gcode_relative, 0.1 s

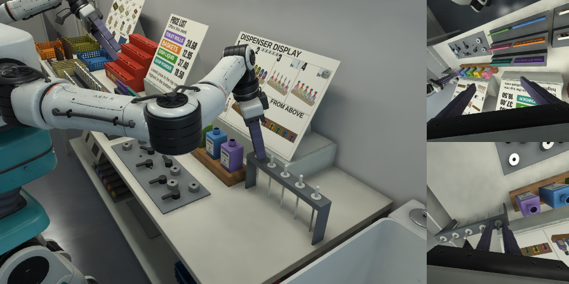R 489 -492 959, 18 -17 -97, 70 72 0, 26. L 540 174 1090, 21 -60 -77, 41 77 -48, 128. Base. Camera -177 -895 1445, 66 55 -51, 64 -77 0

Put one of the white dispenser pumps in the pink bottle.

T1 G91 G1 X0.3 Y0.3 Z-0.1 A0.0 B0.0 C0.0 S0.0
